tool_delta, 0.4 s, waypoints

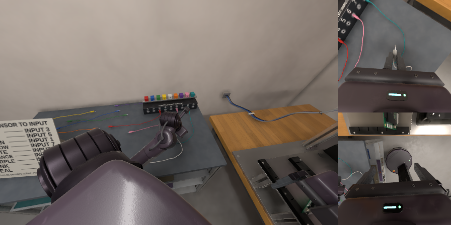R 299 346 14, 0 100 0, 24 0 -97, 110. L 63 525 379, 28 87 40, 64 14 -75, 11. Base. Head 42 45. Camera 1464, 0 71 70, 100 0 0

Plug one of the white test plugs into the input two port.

R500500500500500500500 L478431493515498473489 B500500500
